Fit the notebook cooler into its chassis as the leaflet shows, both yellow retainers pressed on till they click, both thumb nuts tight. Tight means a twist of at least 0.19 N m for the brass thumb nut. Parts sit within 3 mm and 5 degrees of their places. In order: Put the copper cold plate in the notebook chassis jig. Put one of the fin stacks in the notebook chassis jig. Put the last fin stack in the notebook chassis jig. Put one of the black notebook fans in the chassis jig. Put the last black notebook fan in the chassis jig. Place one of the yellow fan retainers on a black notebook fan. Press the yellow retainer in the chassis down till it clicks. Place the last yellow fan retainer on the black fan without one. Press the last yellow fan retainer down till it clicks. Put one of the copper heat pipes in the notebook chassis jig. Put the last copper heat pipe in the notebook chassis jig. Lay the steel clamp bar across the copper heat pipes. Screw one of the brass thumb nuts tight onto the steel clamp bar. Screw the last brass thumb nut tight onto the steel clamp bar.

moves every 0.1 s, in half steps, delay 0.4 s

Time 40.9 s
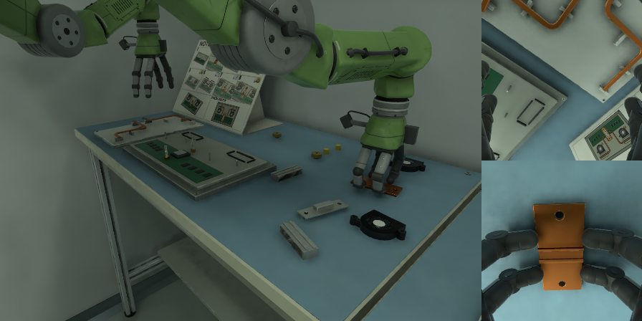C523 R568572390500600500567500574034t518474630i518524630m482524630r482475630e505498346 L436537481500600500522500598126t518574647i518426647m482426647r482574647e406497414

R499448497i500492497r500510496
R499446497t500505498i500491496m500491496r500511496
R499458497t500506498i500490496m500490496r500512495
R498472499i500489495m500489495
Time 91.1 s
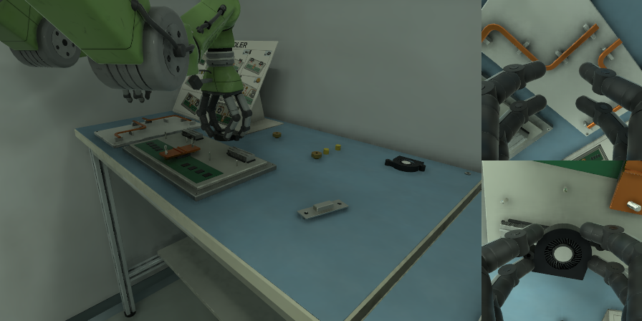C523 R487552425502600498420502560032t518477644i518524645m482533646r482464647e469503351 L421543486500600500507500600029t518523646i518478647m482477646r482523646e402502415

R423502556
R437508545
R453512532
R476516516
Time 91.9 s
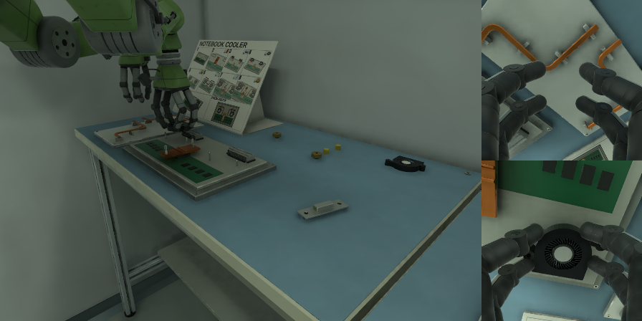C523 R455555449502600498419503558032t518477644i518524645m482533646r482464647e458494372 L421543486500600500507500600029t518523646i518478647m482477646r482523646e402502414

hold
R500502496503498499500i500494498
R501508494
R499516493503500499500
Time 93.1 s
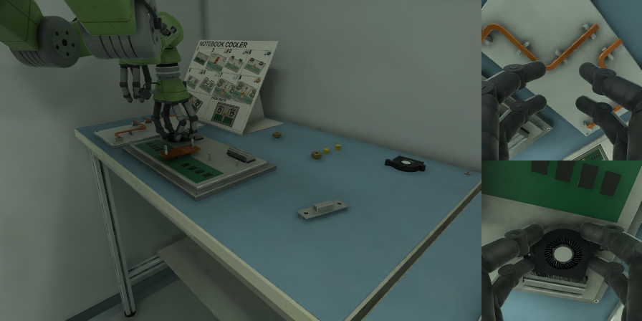C523 R455562449502600500419502558031t518477644i518524645m482533646r482464647e457495372 L421543486500600500507500600029t518523646i518478647m482477646r482523646e402502414

hold
Ri500497500m500492499r500509499
Ri500499500m500499500r500501500
Rt500499500i500501500m500501500r500499500
Rt500498500i500502500m500502500r500499500
Rt500497500i500502500m500502500r500498500
Rt500496500i500503500m500503500r500498500
Rt500488501i500513501m500508500r500491500
Rt500488502i500514501
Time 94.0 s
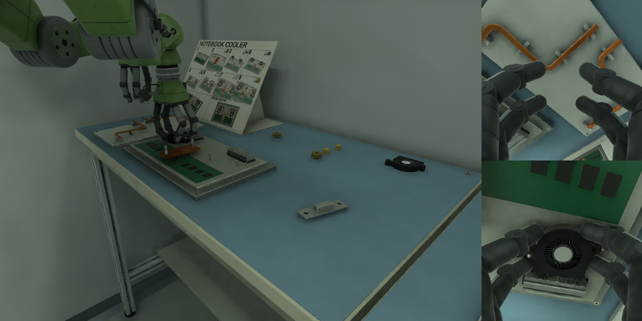C523 R455563449502600500419502558033t518476644i518525645m482534646r482462647e457496372 L421543486500600500507500600029t518523646i518478647m482477646r482523646e402502414

Rt500490502i500511501m500505500r500495500
Rt500495501m500500501r500501500
Ri500503501r500504500
Rt500498500m500498500r500505500
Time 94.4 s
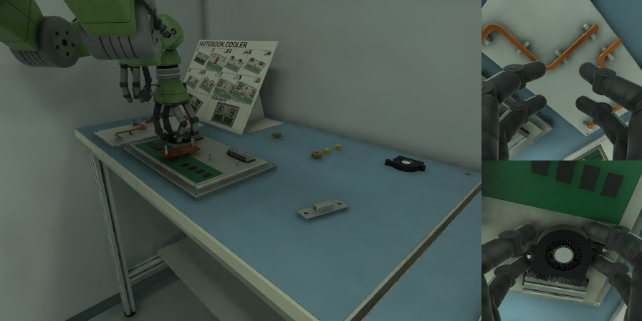C523 R455563449502600500419502558048t518468645i518532646m482539646r482458647e457496372 L421543486500600500507500600029t518523646i518478647m482477646r482523646e402502414

R499494497i500503501 L502498494500496500500
R499488497 L508498492500492500500
R502478496 L517498490500482500500
R504466495i500500499 L531498485500470500500
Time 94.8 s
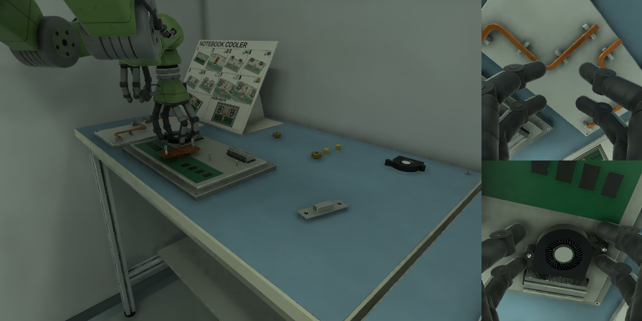C523 R455563449502600500419502558063t518461646i518539646m482541647r482457647e457496372 L421543486500600500507500600029t518523646i518478647m482477646r482523646e402502414

R519462486t500496500i500503499m500504500r500497499 L544498480501460498500
R540468474r500497500 L552496475501452498500
R561478459t500497500 L557498475500446500500
R579484449497498501500 L558498473500444500500
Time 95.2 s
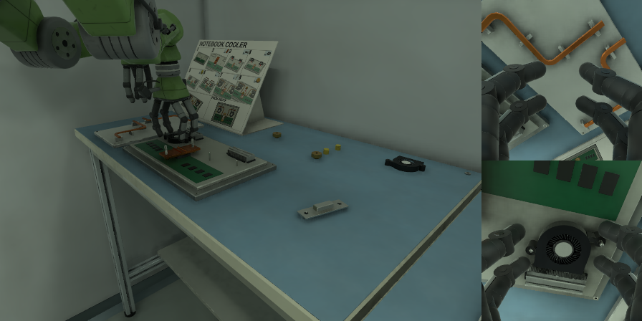C523 R455560449502600501419502558066t518460646i518541647m482540646r482459647e457496371 L424543485500600500497500600029t518523646i518478647m482477646r482523646e403503414

R587490444 L555498474500448500500
R590494443 L549498478500454500500
R591496441500500500500 L541498481501460498500
R591496441 L531498483501466498500
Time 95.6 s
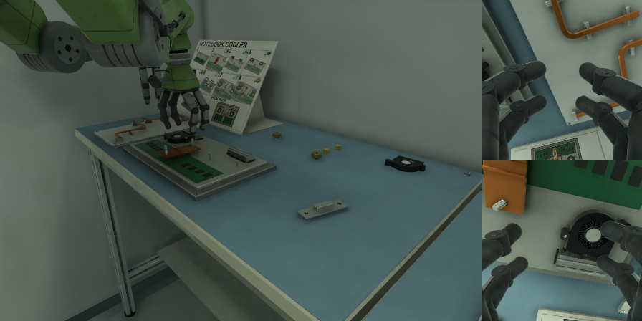C523 R465554443502600501418501558072t518456646i518544646m482544646r482456647e461498367 L435543480500600500461500592029t518523646i518478647m482477646r482523646e406505413

R591498441 L523498486498476499500
R591498441 L517496492500486500500
R587498444498498499500 L509498495501492498500
R581498450
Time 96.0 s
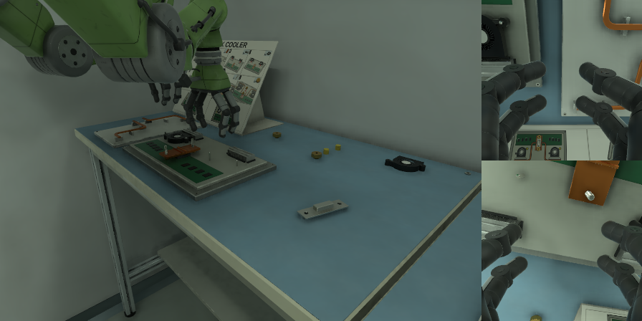C523 R484552431501600501418500557072t518456646i518544646m482544646r482456647e468502357 L445543476500600500433499575029t518523646i518478647m482477646r482523646e409506413

R568498458 L499498497
R555496465
R538498473500500500500e512486492 Le498468495
R523500482e509486495
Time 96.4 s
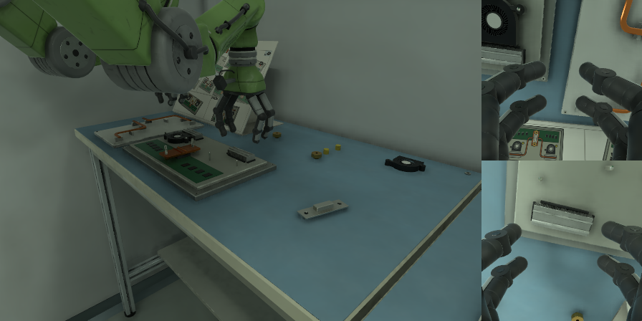C523 R503552420501600501417500556072t518456646i518544646m482544646r482456647e473504350 L448543475500600500426500567029t518523646i518478647m482477646r482523646e410507413

R513498490e506494501
hold
hold
R499500497
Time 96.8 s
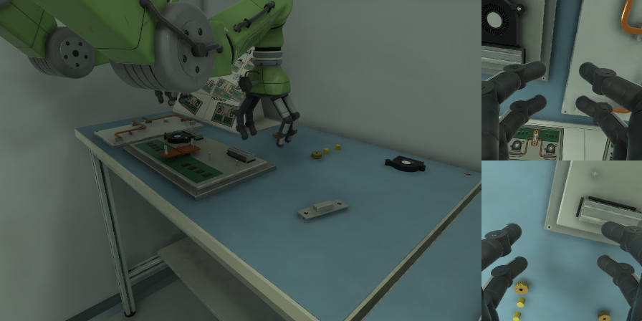C523 R514552413500600501417500556072t518456646i518544646m482544646r482456647e477503346 L448543475500600500426500567029t518523646i518478647m482477646r482523646e410507413

hold
B503501500
B511504500
B522509500
B533514500
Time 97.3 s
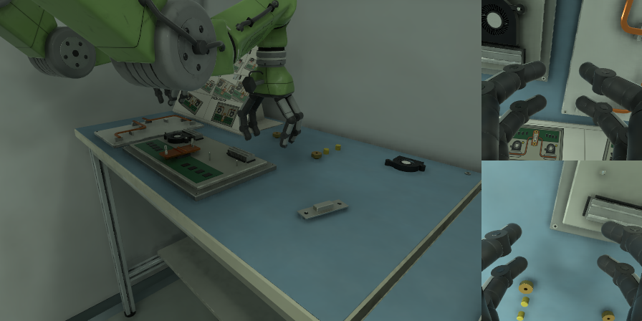C523 R515552413500600500417500556072t518456646i518544646m482544646r482456647e478502346 L448543475500600500426500567029t518523646i518478647m482477646r482523646e410507413

R505504509497500501500 B542517500
B547518500
R502502505 B548519500
B545518500
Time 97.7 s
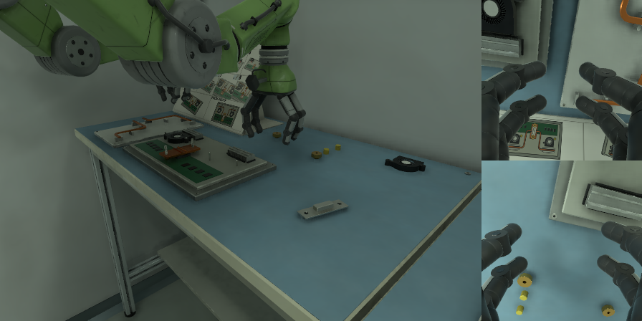C523 R518551417501600501417500556072t518456646i518544646m482544646r482456647e480502350 L451542479501600501426500567029t518523646i518478647m482477646r482523646e412507418

B540516500
B531512500
B520508500
hold
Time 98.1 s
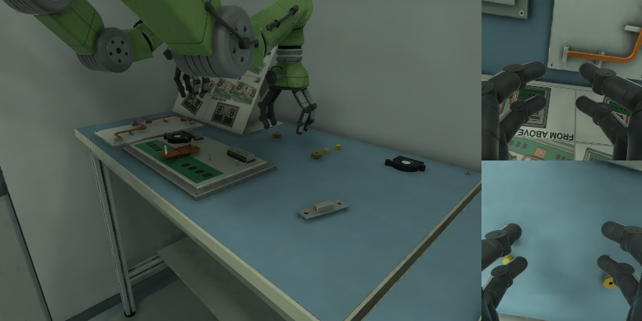C523 R529552439500600500417500556072t518456646i518544646m482544646r482456647e490502369 L462544501500600500426500567029t518523646i518478647m482477646r482523646e422507436

hold
hold
R508498491 B501500500
R524500489
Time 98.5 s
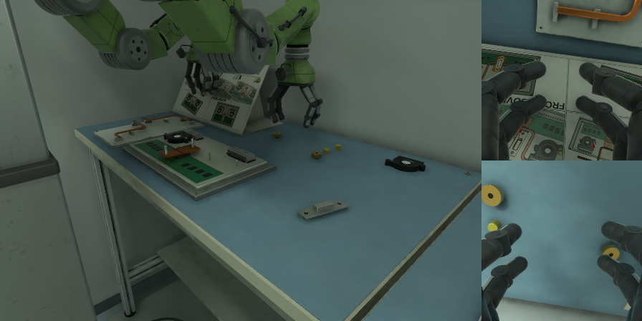C523 R534552449500600500417500556072t518456646i518544646m482544646r482456647e496502381 L467544512500600500426500567029t518523646i518478647m482477646r482523646e428507448

R546502479
R562502464
R575500448
R584498438
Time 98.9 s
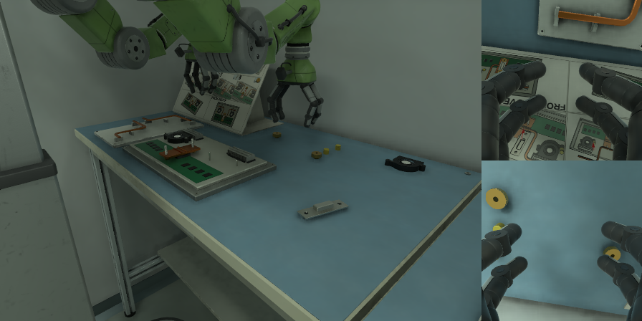C523 R535551447501600500418500557072t518456646i518544646m482544646r482456647e497502382 L467543510501600500426500567029t518523646i518478647m482477646r482523646e429507449

R586498437
R590498439500498500500
R591500441
R592500444
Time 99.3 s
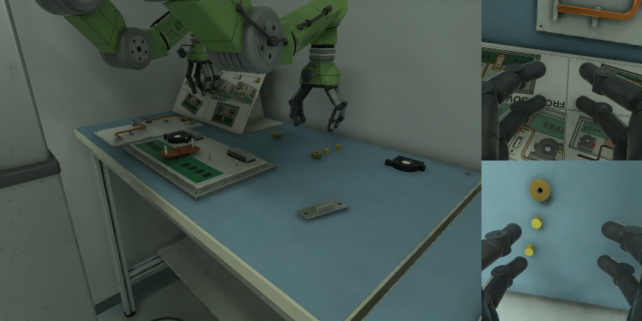C523 R550552440500600500417500556072t518456646i518544646m482544646r482456647e501502380 L468543512500600500426500567029t518523646i518478647m482477646r482523646e429507449

R590500443
R588500442
R578504447
R569506451
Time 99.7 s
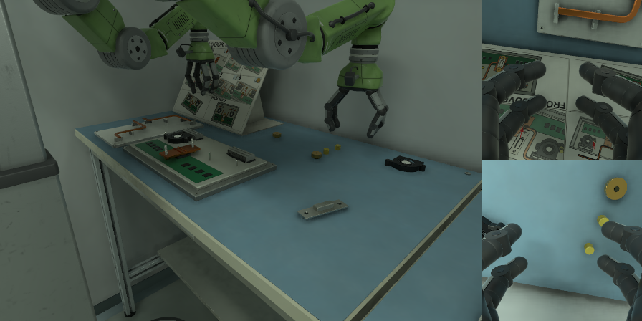C523 R569552427499600500417499556072t518456646i518544646m482544646r482456647e509500378 L467543511500600500426500567029t518523646i518478647m482477646r482523646e429507449

R553512464501498498500
R536516477
R516518487
R502516496
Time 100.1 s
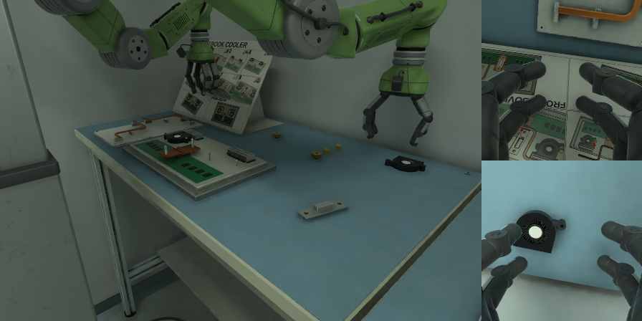C523 R587553415499600500417499556072t518456646i518544646m482544646r482456647e520496376 L467543511500600500426500567029t518523646i518478647m482477646r482523646e429507449

R496510498
hold
hold
hold
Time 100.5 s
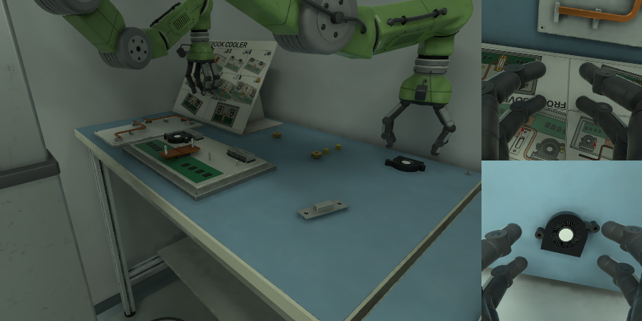C523 R594557411499600500416499555072t518456646i518544646m482544646r482456647e526494375 L468543511500600500426500567029t518523646i518478647m482477646r482523646e429507449

hold
R497498501
hold
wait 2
R498504499
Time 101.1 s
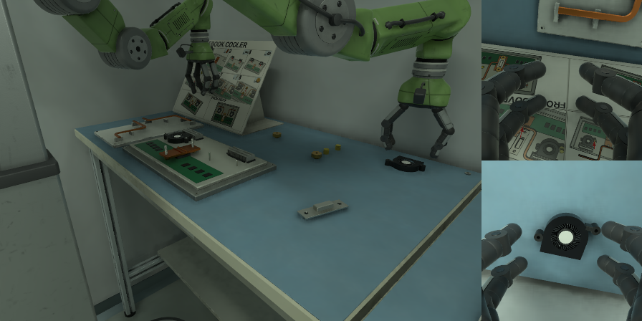C523 R594558411500600500416499555072t518456646i518544646m482544646r482456647e525495375 L467543511500600500426500567029t518523646i518478647m482477646r482523646e429507449

R498512499
R498524499
R497530501
R497532501
R498528499
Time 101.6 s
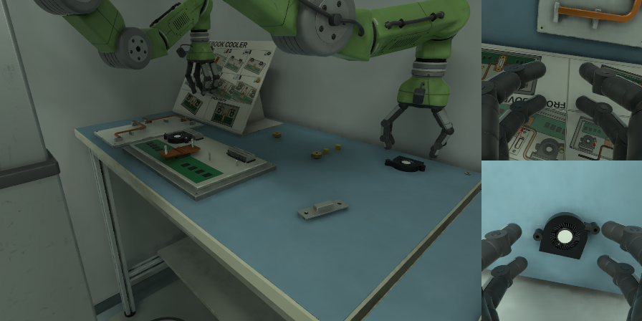C523 R594558411500600500416499555072t518456646i518544646m482544646r482456647e525495375 L467543511500600500426500567029t518523646i518478647m482477646r482523646e429507449

R498520499
R498510499
hold
hold
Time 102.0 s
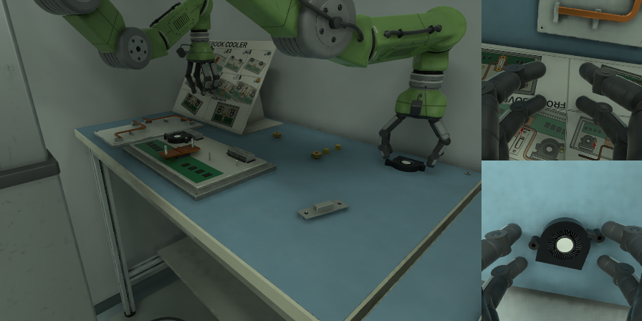C523 R594564412499600500416499555072t518456646i518544646m482544646r482456647e526496376 L467543511500600500426500567029t518523646i518478647m482477646r482523646e429507449

Rt500503500i500497501m500497500r500502500
Rt500509500i500491501m500491500r500508500
Rt500512500i500488500m500488500r500512500
Rt500512500i500488500m500488500r500512500
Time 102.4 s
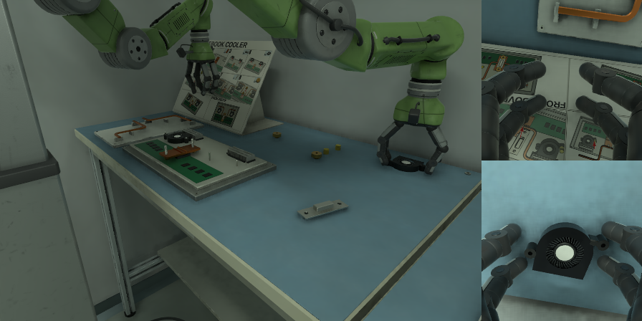C523 R594568412500600500416499555072t518456646i518544646m482544646r482456647e526497376 L467543511500600500426500567029t518523646i518478647m482477646r482523646e429507449

Rt500511500i500488500m500488500r500512500
Rt500500499i500498499m500496499r500504499
Rt500502499i500495498m500490498r500510498
Rt500504498i500490497m500484496r500517496
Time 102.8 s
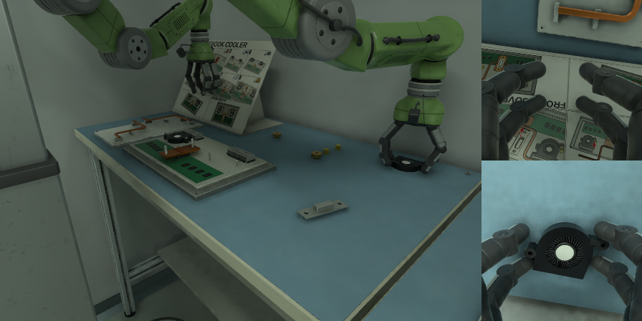C523 R594567412500600500416499555054t518466647i518535647m482536647r482464647e526497376 L467543511500600500426500567029t518523646i518478647m482477646r482523646e429507449

Rt500507498i500489497m500483496r500518496
hold
hold
hold
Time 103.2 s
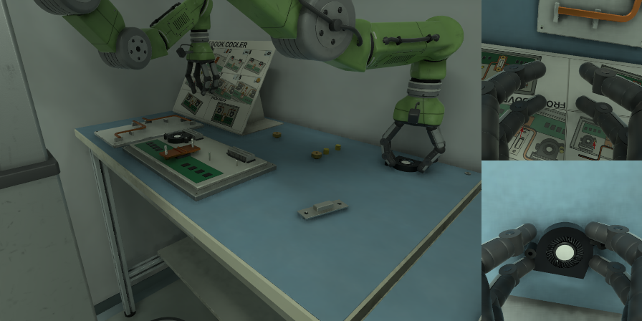C523 R594568412500600500416499555042t518471646i518528646m482535647r482465647e526497376 L467543511500600500426500567029t518523646i518478647m482477646r482523646e429507449

hold
R499492497
R499486497
R498474499
R498462499
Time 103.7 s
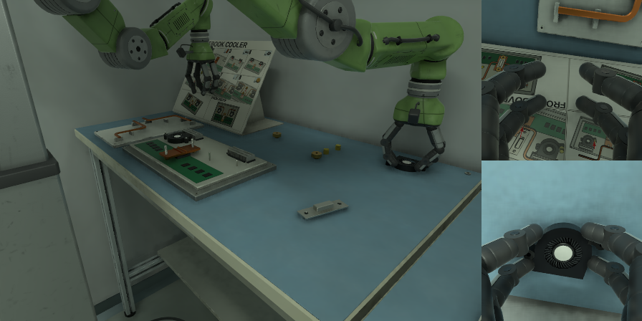C523 R594568412500600500416499555033t518476644i518525645m482533646r482464647e526497376 L467543511500600500426500567029t518523646i518478647m482477646r482523646e429507449

R498452499
R496450498
R498460499498500499500
R498474499
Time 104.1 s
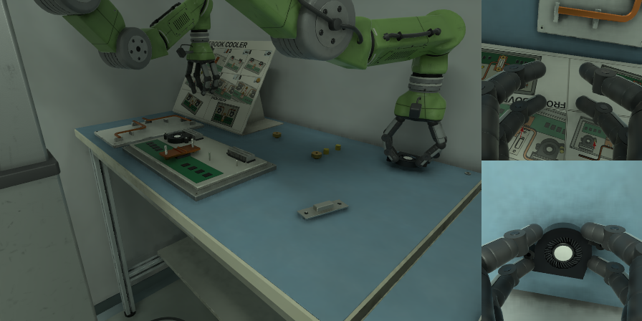C523 R594564412500600501416499555033t518476644i518525645m482533646r482464647e526496375 L467543511500600500426500567029t518523646i518478647m482477646r482523646e429507449

R498488499
hold
hold
R488498497 L500496496
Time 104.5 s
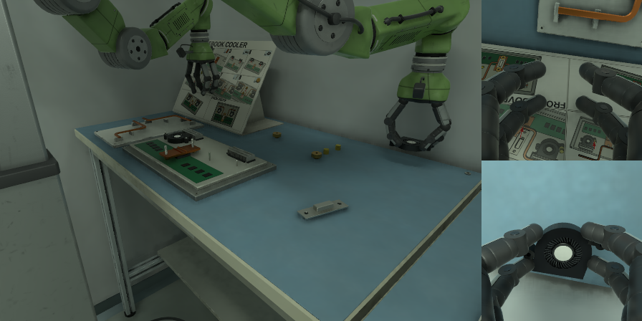C523 R594555412501600500416500555033t518476644i518525645m482533646r482464647e525495375 L467543511500600500426500567029t518523646i518478647m482477646r482523646e429507449

R473496497 L500494491
R449496497 L499494493
R427496497500502500500
R408496497
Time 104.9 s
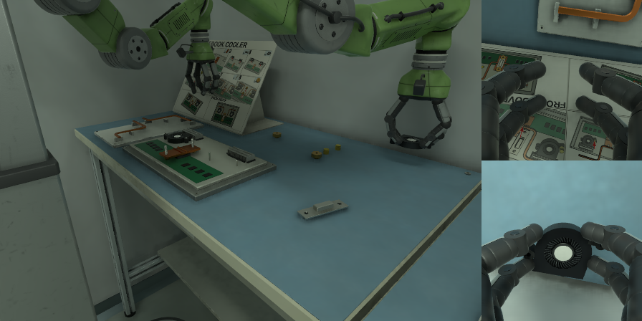C523 R594554412500600500416500555033t518476644i518525645m482533646r482464647e525494376 L468543511500600500426500567029t518523646i518478647m482477646r482523646e429507449

R396496498
R394498498
R392498497500502500500
R392498497
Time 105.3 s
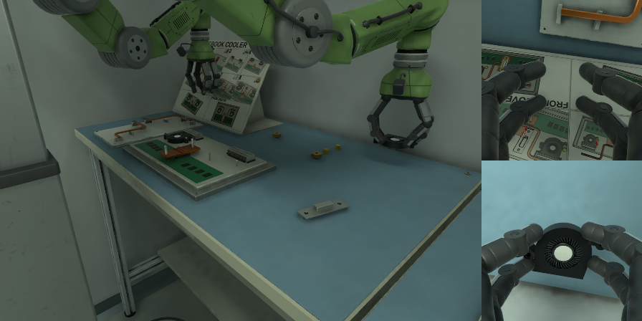C523 R582553411501600500417501556033t518476644i518525645m482533646r482464647e517499373 L468542510500600500426500567029t518523646i518478647m482477646r482523646e429507449

R394498498
R392498497
R392498497501502503500
R392498497
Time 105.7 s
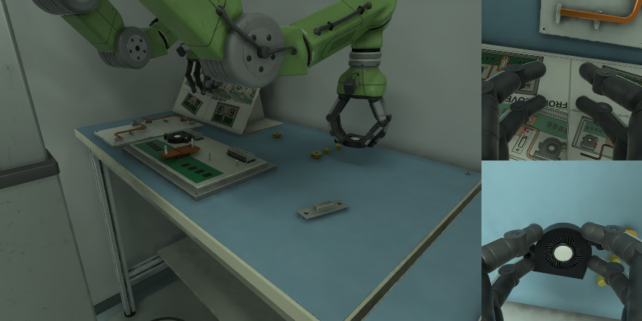C523 R559553411502600500417502556033t518476644i518525645m482533646r482464647e500505366 L468542510500600500426500567029t518523646i518478647m482477646r482523646e429507449

R392498497499502502500
R392498497
R392498497
R392500497501502503500i500494499
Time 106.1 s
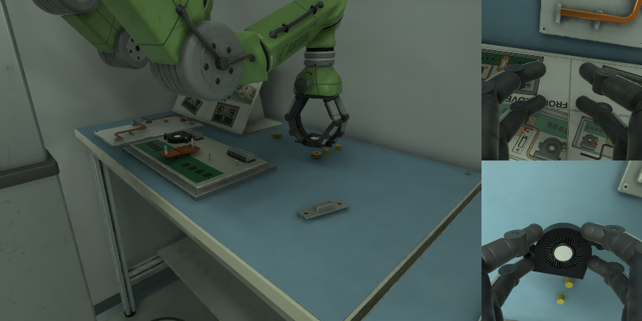C523 R537552411502600501418501557033t518476644i518525645m482533646r482464647e485507357 L468542510500600500426500567029t518523646i518478647m482477646r482523646e429507449

R394500498e488496451
R401504496
R412506497
R432512497
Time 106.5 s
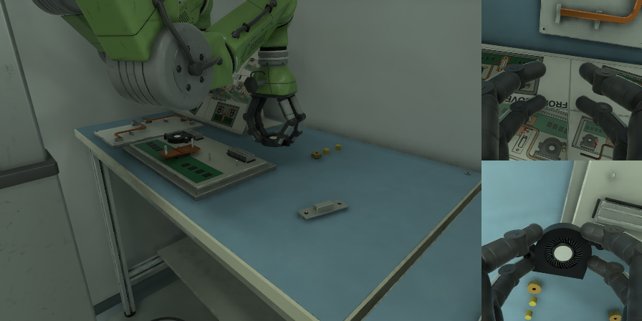C523 R514551410503600500418502558033t518476644i518525645m482533646r482464647e476508347 L468542510500600500426500567029t518523646i518478647m482477646r482523646e429507449

R451516498
R472518499500502500500
R490516498
hold
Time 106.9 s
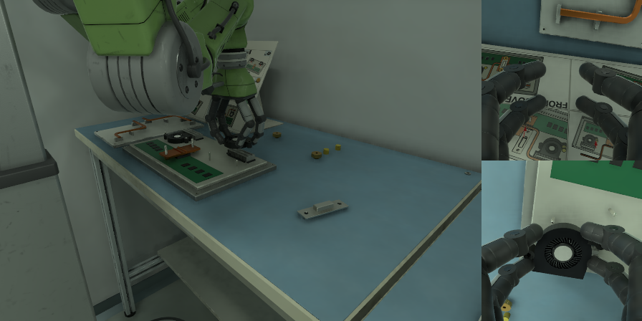C523 R494552410502600501419502558033t518476644i518525645m482533646r482464647e475508337 L468542510500600500426500567029t518523646i518478647m482477646r482523646e429507449

R499502497501500503500
hold
hold
hold
